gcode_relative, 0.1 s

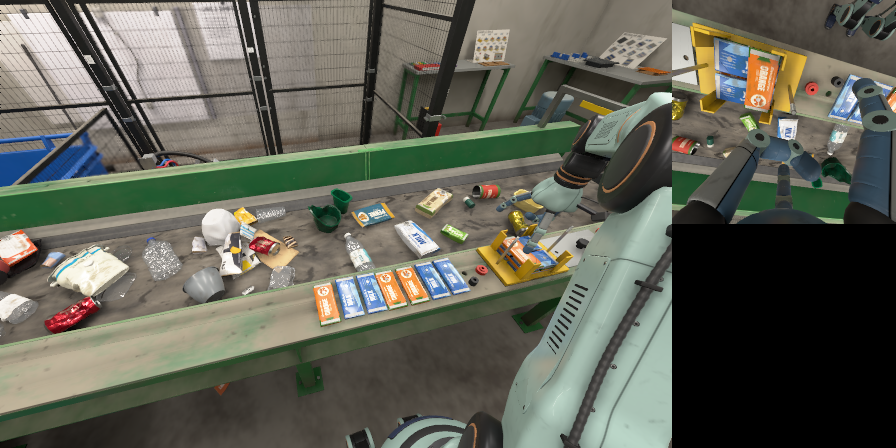R 372 -412 172, 0 1 -100, 26 97 1, 117, tips 0 26 96, 75 43 144, -75 43 144. Base. Camera 51 192 639, 69 -16 -71, -22 -97 0

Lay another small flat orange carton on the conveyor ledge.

G91 G1 X0.6 Y-25.3 Z-0.2 A-0.2 B-0.2 C4.4 S117.1
